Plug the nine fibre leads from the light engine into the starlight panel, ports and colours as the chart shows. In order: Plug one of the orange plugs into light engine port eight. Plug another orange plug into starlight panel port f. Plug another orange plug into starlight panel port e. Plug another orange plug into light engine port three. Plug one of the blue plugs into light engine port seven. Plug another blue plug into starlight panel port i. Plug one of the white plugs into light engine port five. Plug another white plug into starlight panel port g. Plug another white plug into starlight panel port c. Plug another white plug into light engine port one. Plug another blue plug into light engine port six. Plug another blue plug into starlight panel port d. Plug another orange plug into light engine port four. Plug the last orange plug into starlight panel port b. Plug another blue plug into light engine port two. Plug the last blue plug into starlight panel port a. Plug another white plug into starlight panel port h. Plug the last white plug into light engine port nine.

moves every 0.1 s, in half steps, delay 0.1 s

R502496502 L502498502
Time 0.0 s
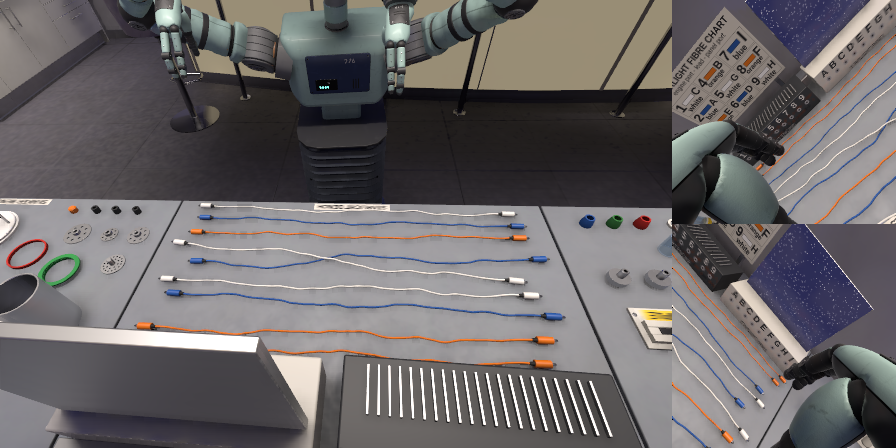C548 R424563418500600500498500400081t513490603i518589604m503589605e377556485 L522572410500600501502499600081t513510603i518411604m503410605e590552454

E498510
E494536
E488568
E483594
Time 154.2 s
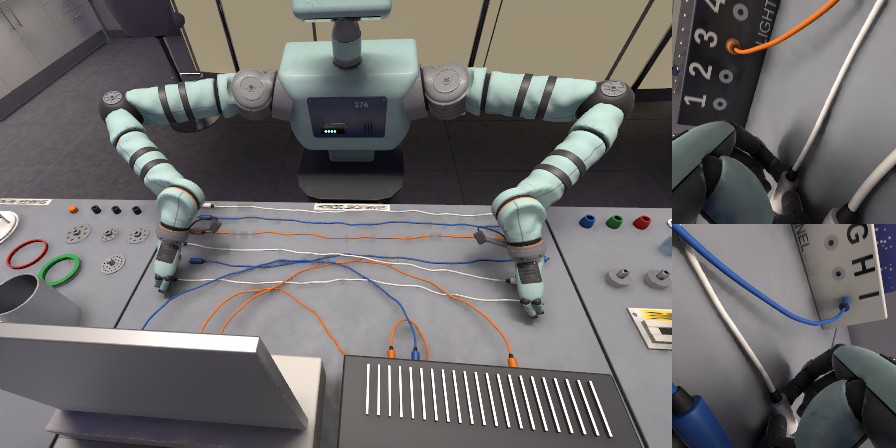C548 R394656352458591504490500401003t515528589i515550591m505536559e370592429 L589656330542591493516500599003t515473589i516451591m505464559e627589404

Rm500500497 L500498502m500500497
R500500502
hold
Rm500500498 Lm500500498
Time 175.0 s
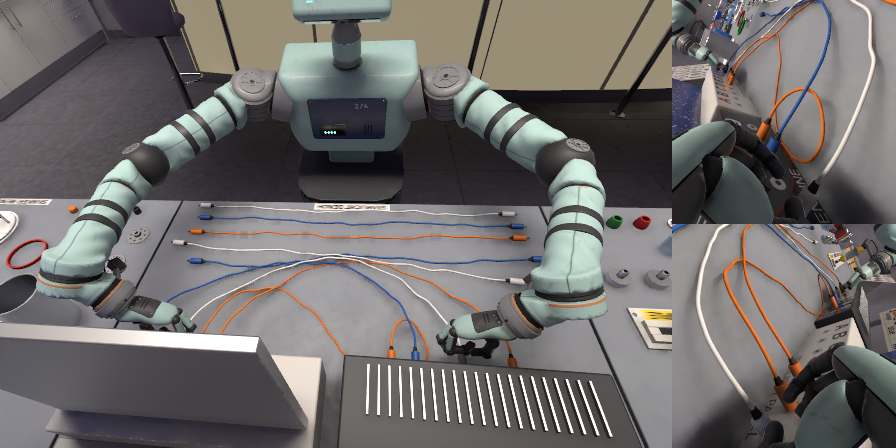C548 R417638311499596472600500497011t514523590i514556592m505536562e392603394 L544638302496596472599500485010t514477591i514444591m505464562e598600374

R503444506498500500500e533468493 L501444506e470480503
R502448504e535464490 L500450504e468476501
R500458502e535462490 L500458502e468474503
R500462500e535458490 L498462502e470470503
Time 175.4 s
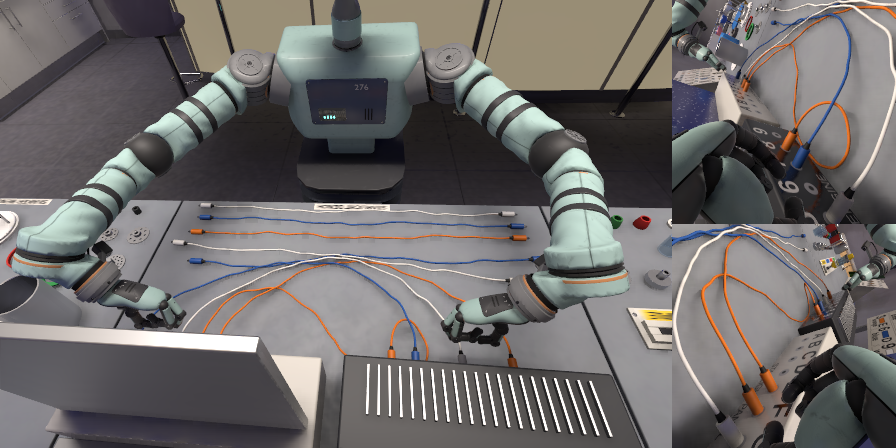C548 R417627312499596471600500497011t514523590i514556592m505536562e398595394 L544627302495596471599500485010t514477591i514444591m505464562e593594376

R502462502e535456490 L498462502e470468503
R502460504e537454490 L500460502e466468501
R502464504502502500500e541450488 L500464502e464468502
R502476504e543454488 L500478502e464472502
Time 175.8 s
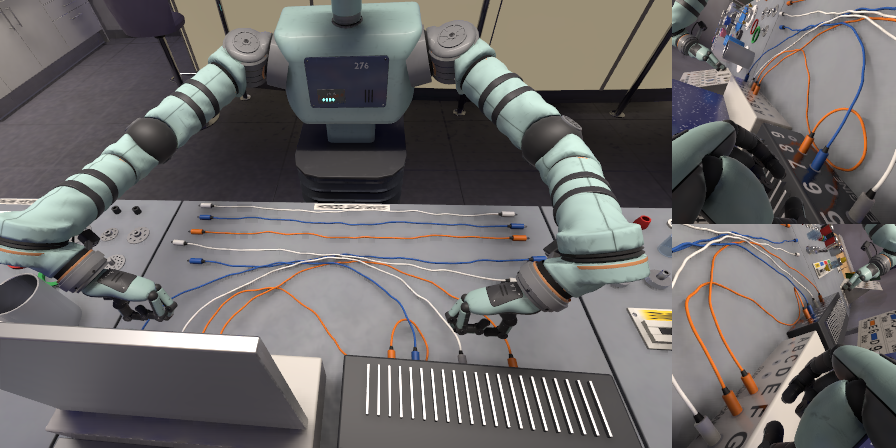C548 R417619311500596471600500497011t514523590i514556592m505536562e405585393 L544618302495596472599500485010t514477591i514444591m505464562e587587377

R502492502 L500494502
R502500502500500502500
R500500502
L500492500500500500500
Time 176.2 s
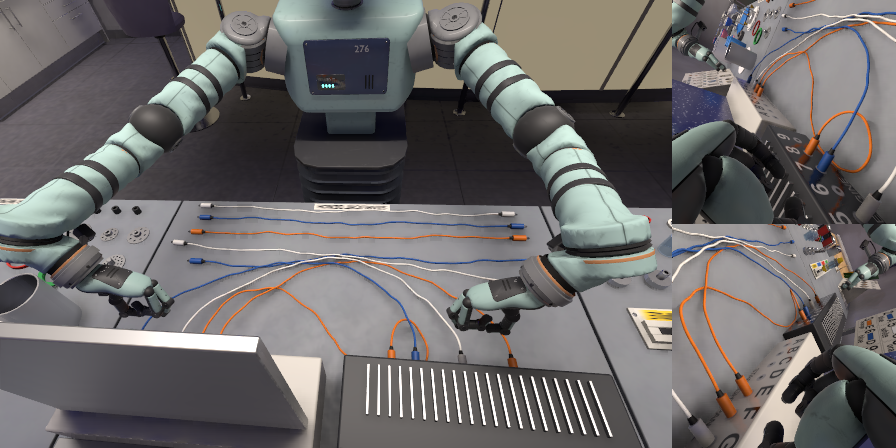C548 R417618311499596472600500497011t514523590i514556592m505536562e408582392 L544618302496596472599500485010t514477591i514444591m505464562e585586377

hold
R501494508 L503494508
R498496516498508500500 L509496511500492498500
R496498524498516500500 L514500515498486498500e523520512
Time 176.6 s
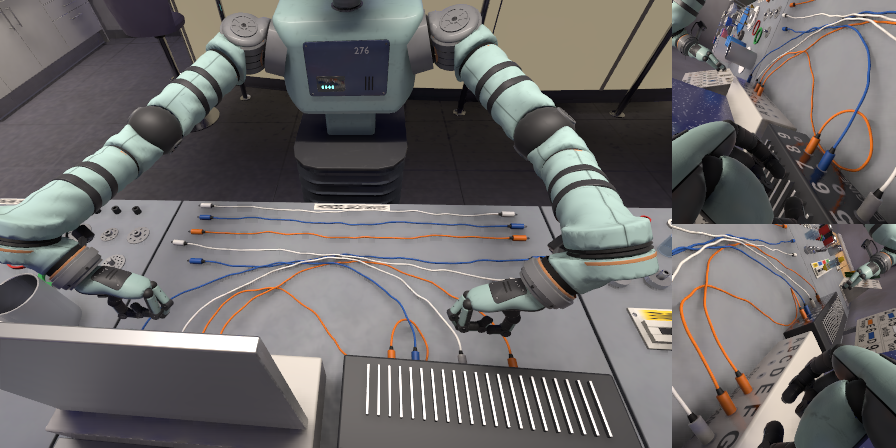C548 R417618311499596472600500495011t514523590i514556592m505536562e405585394 L544617302496596472599500486010t514477591i514444591m505464562e587586378

R493502531498520502500 L514502521498482500500
R489506533498522502500 L516504522498480500500
R489506535498522500500e466538542 L520506522498478498500
R490506537498524500500 L523508524498476498500
